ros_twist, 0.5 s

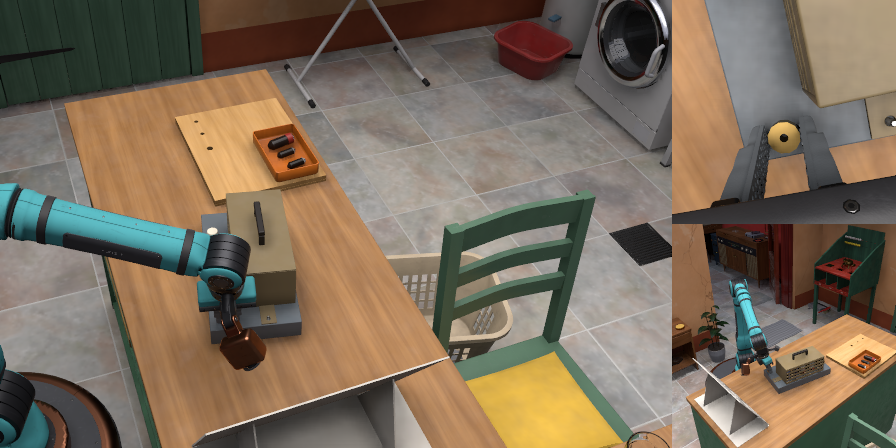R 508 -278 65, 12 23 -97, 89 -45 0, 26. Base. Camera -6 -1228 1312, 47 57 -67, 80 -60 5

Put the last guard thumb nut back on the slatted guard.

twist: {linear: {x: 0.013, y: -0.010, z: 0.025}, angular: {x: 0.00, y: 0.00, z: 0.00}}
gripper: {position: 0.019}
cmd_vel: {linear: {x: 0.000, y: 0.000}, angular: {z: 0.000}}
